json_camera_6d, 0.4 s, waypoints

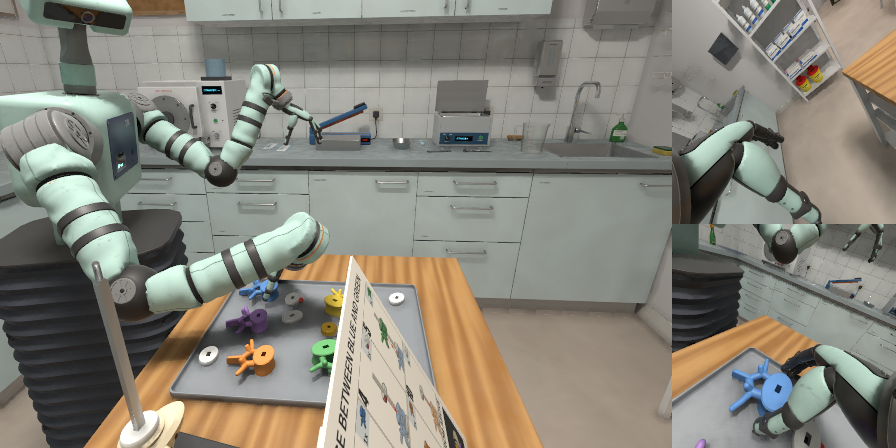R -141 132 818, -42 84 34, 0 -37 93, 65, tips 13 0 105, 18 78 105, 3 78 105. L -100 -247 1147, 1 93 37, -98 8 -17, 81, tips 13 10 103, 18 -89 104, 3 -90 105. Base. Camera 1305, -1 -93 -37
{"right": {"position": [-0.141, 0.132, 0.818], "rotation": [-0.910, -0.387, -0.152, 0.005, -0.375, 0.927], "gripper": 0.065, "thumb": [0.013, 0.000, 0.105], "index": [0.018, 0.078, 0.105], "middle": [0.003, 0.078, 0.105]}, "left": {"position": [-0.100, -0.247, 1.147], "rotation": [0.189, 0.366, -0.911, -0.982, 0.077, -0.172], "gripper": 0.081, "thumb": [0.013, 0.010, 0.103], "index": [0.018, -0.089, 0.104], "middle": [0.003, -0.090, 0.105]}, "base": [0.000, 0.000, 0.000]}

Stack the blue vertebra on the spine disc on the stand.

{"right": {"position": [-0.141, 0.138, 0.821], "rotation": [-0.910, -0.387, -0.149, 0.007, -0.374, 0.927], "gripper": 0.065, "thumb": [0.013, 0.000, 0.104], "index": [0.018, 0.079, 0.105], "middle": [0.003, 0.077, 0.105]}, "left": {"position": [-0.099, -0.247, 1.147], "rotation": [0.189, 0.366, -0.911, -0.982, 0.077, -0.172], "gripper": 0.081, "thumb": [0.013, 0.010, 0.103], "index": [0.018, -0.089, 0.104], "middle": [0.003, -0.090, 0.105]}, "base": [0.000, 0.000, 0.000]}
